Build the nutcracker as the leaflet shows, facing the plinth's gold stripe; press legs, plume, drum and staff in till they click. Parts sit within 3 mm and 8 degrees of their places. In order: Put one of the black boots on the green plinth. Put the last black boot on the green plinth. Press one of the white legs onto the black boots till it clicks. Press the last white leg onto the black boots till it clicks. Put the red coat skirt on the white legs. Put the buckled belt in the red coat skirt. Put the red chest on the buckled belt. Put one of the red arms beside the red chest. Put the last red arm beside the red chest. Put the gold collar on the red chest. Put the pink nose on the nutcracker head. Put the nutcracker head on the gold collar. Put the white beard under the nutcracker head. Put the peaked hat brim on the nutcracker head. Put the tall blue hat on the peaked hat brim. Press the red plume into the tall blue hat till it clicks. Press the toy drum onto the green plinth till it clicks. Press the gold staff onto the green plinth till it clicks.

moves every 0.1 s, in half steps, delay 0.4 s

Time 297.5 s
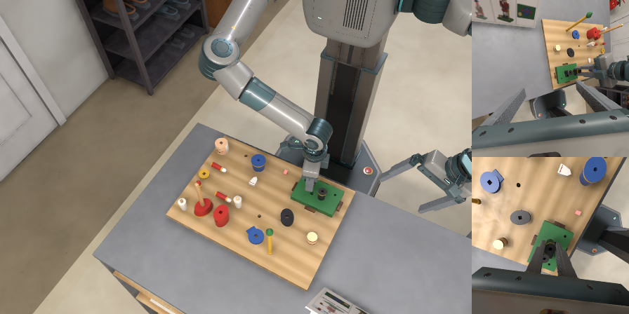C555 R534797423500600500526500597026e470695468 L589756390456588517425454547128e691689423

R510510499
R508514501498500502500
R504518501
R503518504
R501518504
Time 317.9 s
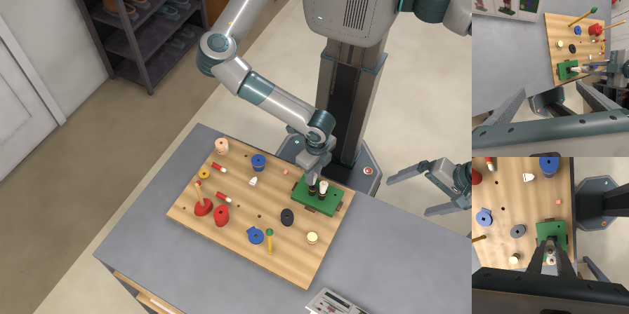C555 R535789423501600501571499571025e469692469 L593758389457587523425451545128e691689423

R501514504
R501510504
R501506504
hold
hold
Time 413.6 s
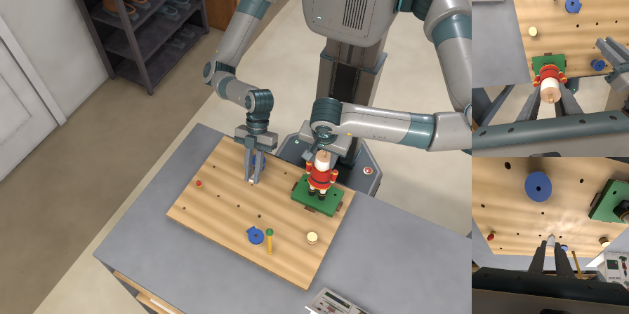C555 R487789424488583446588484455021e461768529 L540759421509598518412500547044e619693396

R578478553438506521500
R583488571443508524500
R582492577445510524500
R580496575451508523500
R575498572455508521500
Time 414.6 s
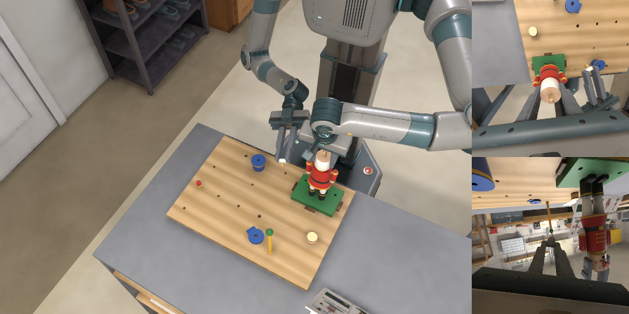C555 R513772433476508403593473475021e494788571 L541759421509598517412500547044e619693396

R586468494478524531500e568508440
R592456468485532533500
R588452453488534532500
R569458458494528525500
R546472471496518517500
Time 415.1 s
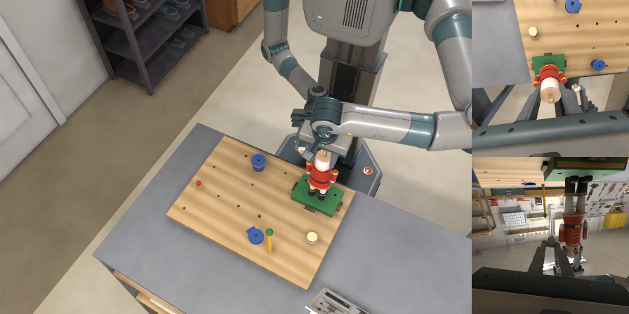C555 R529770441468480407594483471021e515789582 L540759421509598517412500547044e619693396

R520486487499508510500
R506494497
hold
hold
hold
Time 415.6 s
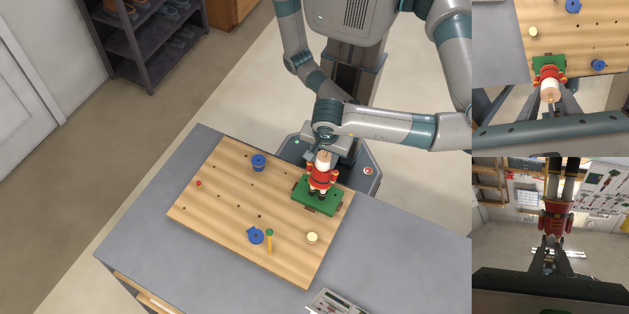C555 R545761433455466417588499452021e536789564 L541758421509598518412499547044e619693396

R502494500
R499490496
R497486492500502500500
R494486489
R494490485
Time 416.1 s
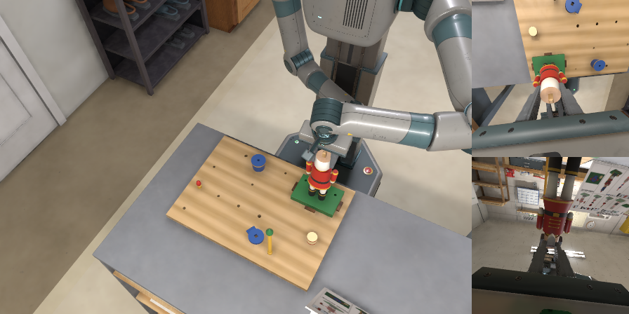C555 R546761432455466417588501452021e537789563 L541759421509598518412500547044e619693396

R492494485
R490498485e489502477
R490498487e480504475
R490498489e476504475
R493498493e479502479
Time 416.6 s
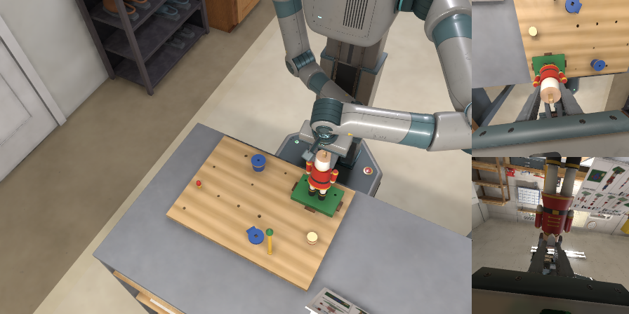C555 R545758429455466418587501451021e538788561 L541759421509598518412500547044e619693396

hold
hold
hold
R498498500498500500540 L501500504500500500516
R498498500498500500540
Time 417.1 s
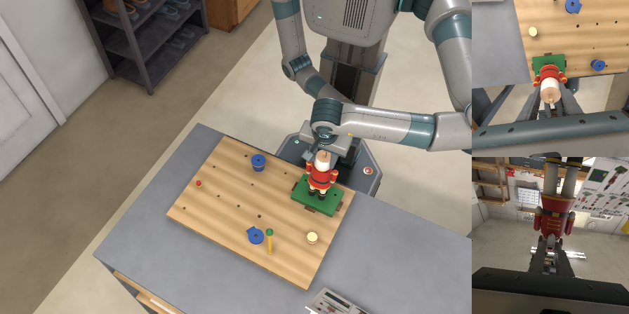C555 R543758427454466418587501451021e534789556 L540758421509598517412500547044e619693396

R498498500500500500540
R499498504500500500512
hold
hold
R501500506 L498496502
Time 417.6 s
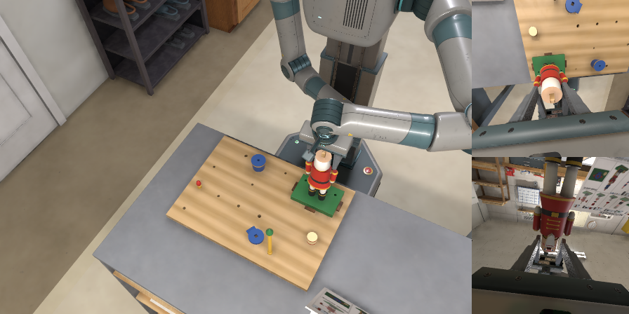C555 R543758426455465418587501451069e533789555 L541759421509598518412500547060e619693396

R505502509 L498490502
R509506519 L498478498
R514510530500500498500 L497464496e496476499
R509512545503498492500 L501448490500498502500e506466497
R494508559505494479500e501502563 L505434481501498508500
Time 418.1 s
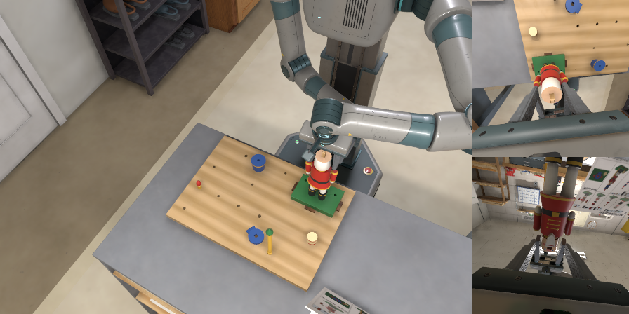C555 R543758427455465418587501451072e533789556 L541759421509598518412500547060e619693396

R467502567509490462500e500496585 L517432465503498518500
R441496569512486446500 L531438447506500529500
R423498556515488435500 L546470439507500533500
R418498532516490431500 L553506436507500533500
R418500504516494431500 L556536437507498531500
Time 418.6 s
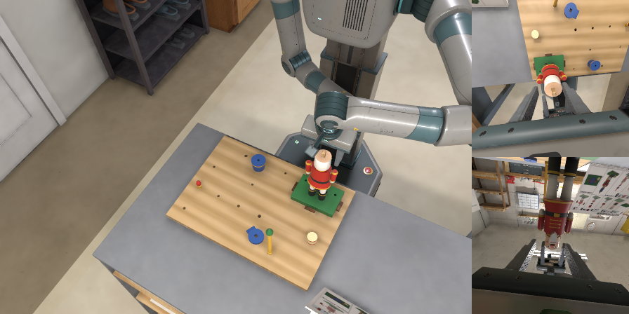C555 R544761435454471416588495453072e534791563 L541748417506598518412497547060e621687396

R415508472516498429500e508504454 L558560441506498529500
R416514448518502429500e490512404 L561572445507498531500
R415518431522506426500e487510367 L572576455507500535500
R415522428523508424500e467504341 L582576464508500539500
R416520425525512424500e432496324 L587570475508498539500
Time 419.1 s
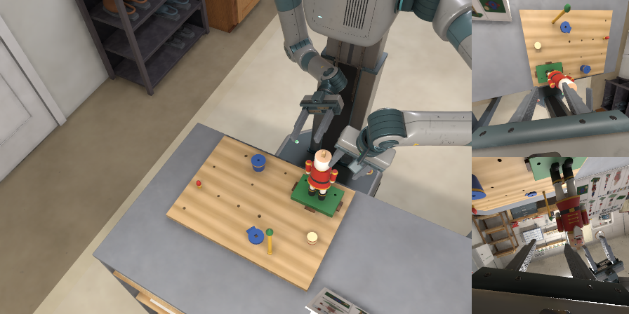C555 R526762443455507411579456457072e537787580 L552747403481595523415472545060e646690399

R416522425527516423500e399482317 L583562484509498537500
R412522426530522425500e383466321 L561546489506498529500
R408524426530526427500e379450334 L538530495505498520500
R415530429532530431500e407440348 L518514499
R427540432535532432500e451432360
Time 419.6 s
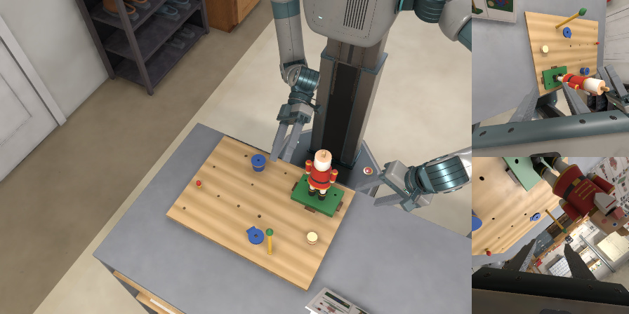C555 R507767426465546418540428443072e531789552 L570764394455584530427446542060e673700411

R456560434537534436500e474432376
R480578434540538440500e476432392
R497592438541540446500e466432408
R502596443541540450500e463430414
R505592449538536458500e463428423
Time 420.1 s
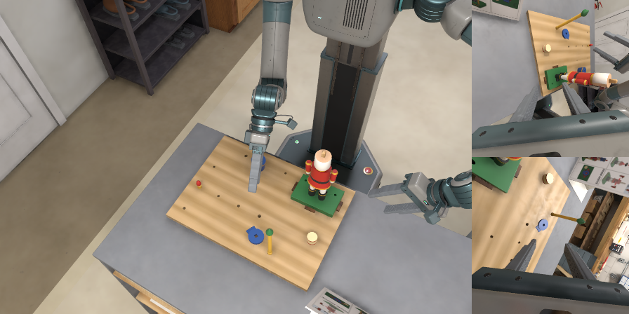C555 R488775409485579440484438423072e509779515 L577770392445577531434436540060e683703419

R506584455535534465500e473424423
R505570463530528471500
R504552475523522478500
R504532483514514488500
hold
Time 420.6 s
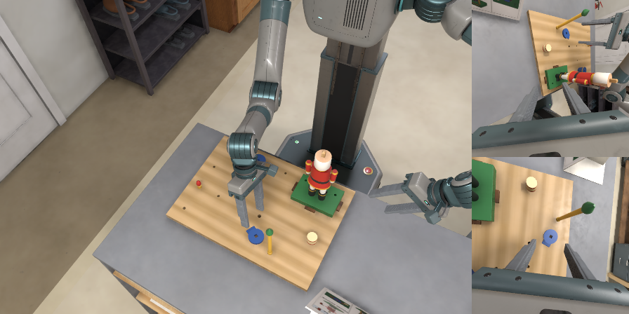C555 R488796394508595470442480421072e502763493 L577770392445577531434437540060e684703419

hold
hold
hold
hold
R499500504500500500500
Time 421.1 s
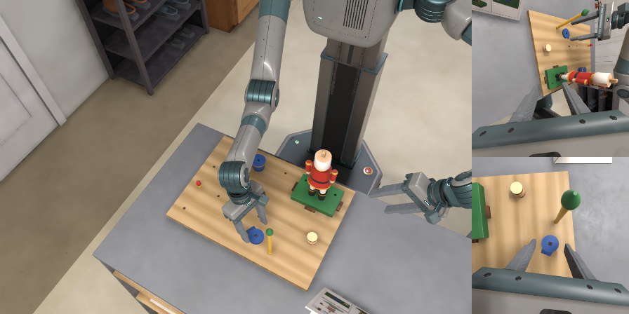C555 R490805389518597483431500428072e499750482 L577770392445577531434437540060e684702419

hold
L497498505
R499498504 L495498505
hold
R499498504
R499498504
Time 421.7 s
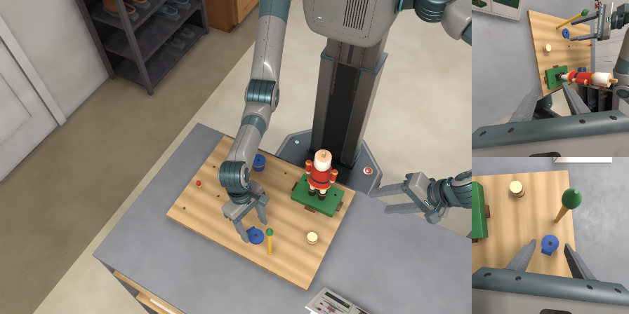C555 R490805389517597483431500428072e499750482 L577770392445577531434437540060e684702419

hold
hold
R500504502
R502512502500498500500
R506524499
R508532497500496500500
